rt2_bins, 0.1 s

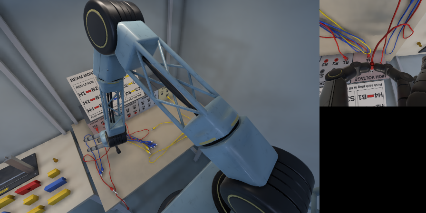R 710 167 146, 63 4 -77, 11 98 14, 6, tips 0 -17 158, 30 127 155, 0 12 161, -30 126 156. Camera 142 217 952, 51 -42 -75, -64 -77 0

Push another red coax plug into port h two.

0 143 125 120 128 128 130 255 128 128 128 128 128 128 128 128 128 128 128 128
